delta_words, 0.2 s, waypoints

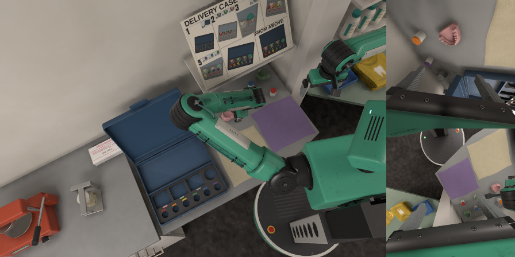R 334 946 510, 0 100 0, -99 0 -15, 110. L 1 1218 575, -56 82 13, 6 19 -98, 110. Base. Camera 1365, -13 92 37, 99 14 0

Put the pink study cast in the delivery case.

R near 1 tipaway 0 L right 12 down 10 away 6 tipaway 1 cw 1 tipleft 1
